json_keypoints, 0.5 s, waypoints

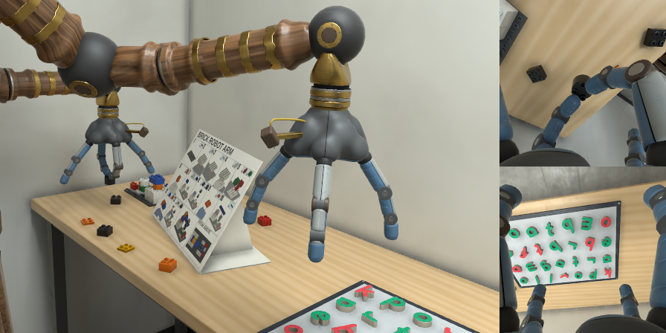R 630 26 269, 0 0 -100, 0 100 0, 195, tips 0 -110 179, 109 0 179, 0 109 179, -109 0 179. L -2 618 120, 1 -1 -100, 71 -70 2, 18, tips 0 19 163, 132 0 168, 0 -19 163, -132 0 168. Base. Camera 635 -711 540, -16 96 -25, 98 17 5
{"right": {"points": [629.8, 26.1, 388.7, 630.4, -81.4, 268.6, 630.2, 133.9, 268.9], "thumb": [0.0, -109.6, 178.9], "index": [109.4, 0.0, 179.0], "middle": [0.0, 109.4, 179.0], "ring": [-109.4, 0.0, 179.0]}, "left": {"points": [-3.4, 619.4, 240.0, 11.4, 604.9, 120.3, -15.5, 631.2, 119.7], "thumb": [0.0, 18.6, 162.9], "index": [132.0, 0.2, 167.7], "middle": [-0.1, -18.7, 163.0], "ring": [-132.3, 0.0, 168.0]}, "base": [0.0, 0.0, 0.000]}

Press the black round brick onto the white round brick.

{"left": {"points": [6.3, 801.3, 221.1, 14.3, 793.9, 101.0, -2.4, 809.2, 101.1], "thumb": [0.0, 16.6, 161.1], "index": [132.1, 0.2, 167.7], "middle": [-0.1, -15.7, 161.1], "ring": [-132.2, 0.0, 168.1]}, "base": [0.0, -0.1, 0.000]}
